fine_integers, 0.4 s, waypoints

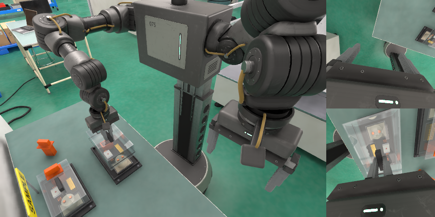R 461 -22 152, 0 0 -100, 99 -11 0, 13. L 422 456 406, 0 0 -100, 0 -100 0, 110. Base. Camera 662 484 719, -55 -52 -65, -68 74 -2
46077,-2236,15155,-23384,-20959,-11,1346,42228,45568,40591,31412,1,-5,11000,0,0,0

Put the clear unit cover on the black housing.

46181,-1852,11869,-23384,-20961,-71,30,42221,45533,40611,31412,1,-3,11000,2,0,-1
